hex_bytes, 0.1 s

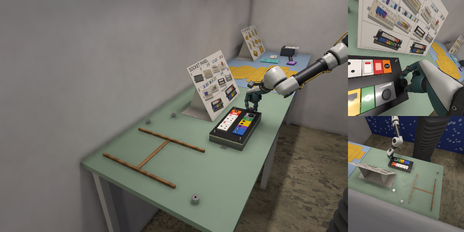R 370 532 1015, 0 100 0, -29 0 96, 2, tips 0 34 125, 30 58 125, 7 44 70, -10 40 63, -21 40 57. Base. Camera 599, -2 48 87, 100 4 0

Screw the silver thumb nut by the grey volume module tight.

800800800800800800FFF8187F1808800800800800800800800800800800800800800800800
